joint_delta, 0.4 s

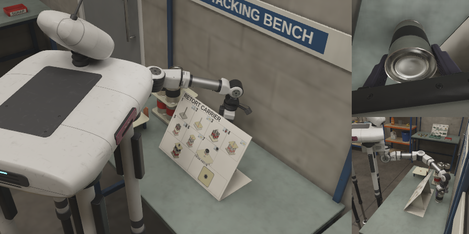R joints 5 92 104 70 84 86 7, 728 -360 883, -2 14 -99, -99 -16 0, 74. Torso joints 687. Base. Camera -739 -572 2040, 77 24 -60, 29 -96 0

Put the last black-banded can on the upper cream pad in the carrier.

R497511493506494509498489 B500500500
